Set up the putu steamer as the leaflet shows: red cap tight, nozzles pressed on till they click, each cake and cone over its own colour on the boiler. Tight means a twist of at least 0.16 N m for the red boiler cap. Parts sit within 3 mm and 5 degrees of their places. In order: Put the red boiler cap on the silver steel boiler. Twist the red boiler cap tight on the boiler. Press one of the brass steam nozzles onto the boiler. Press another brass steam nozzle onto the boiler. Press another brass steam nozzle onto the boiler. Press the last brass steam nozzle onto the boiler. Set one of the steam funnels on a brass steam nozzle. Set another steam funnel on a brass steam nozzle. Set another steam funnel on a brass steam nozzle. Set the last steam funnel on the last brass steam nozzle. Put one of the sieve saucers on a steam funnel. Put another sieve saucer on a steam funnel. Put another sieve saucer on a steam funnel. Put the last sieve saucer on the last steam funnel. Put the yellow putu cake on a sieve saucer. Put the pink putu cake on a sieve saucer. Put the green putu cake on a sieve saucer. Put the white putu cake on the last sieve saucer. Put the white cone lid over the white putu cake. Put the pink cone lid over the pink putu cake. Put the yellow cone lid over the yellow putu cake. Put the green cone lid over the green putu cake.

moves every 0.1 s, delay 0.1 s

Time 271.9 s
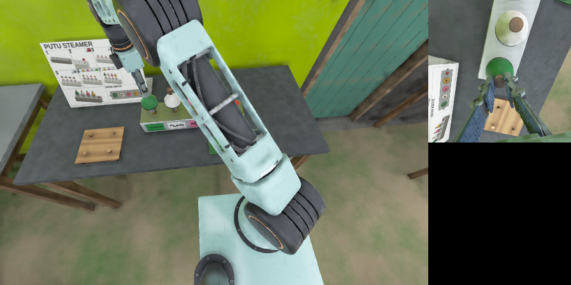C559 R429626386499600501560501420020e482532320 E495560

R499500500
R498501500500500500514
R499501500500500500512
hold
R500500500
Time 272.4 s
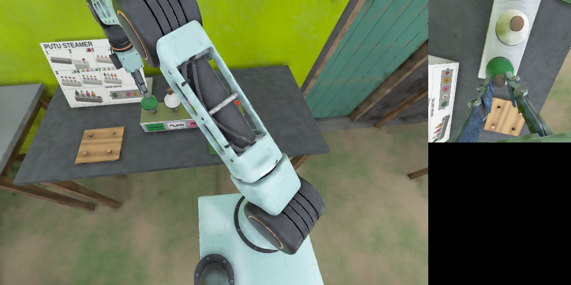C559 R428626386499600501560501420032e481532320 E495560

R500499500
R499492500
R500482499500500500517
R501470499
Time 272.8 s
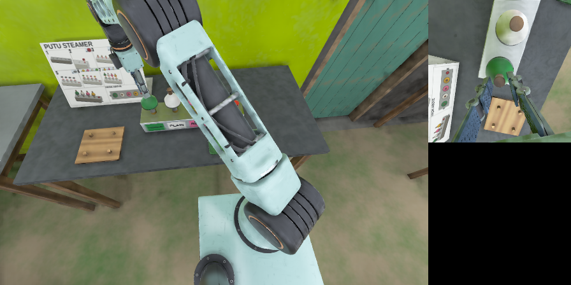C559 R428624386499600501560501420032e482531319 E495560

R502460499500500500540
R507455497500500500539
R516458492500500500538
R525472488
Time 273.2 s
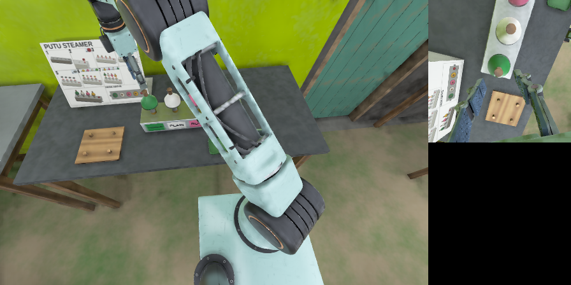C559 R431607384499600501560501420073e487524315 E495560

R530488486
R528497488
R520499492
R511500496499500499500
